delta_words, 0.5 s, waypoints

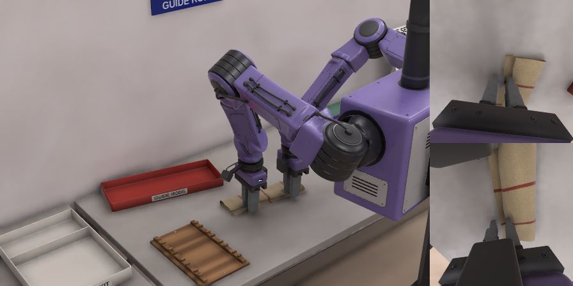R 205 992 1591, 0 100 0, -48 0 88, 20. L 81 996 1522, 0 100 1, -48 -1 88, 20. Base. Camera 1815, -1 46 89, 100 2 0

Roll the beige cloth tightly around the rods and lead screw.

R up 1 open 1 L right 1 up 2 near 1 tipaway 0 open 1 B500500500
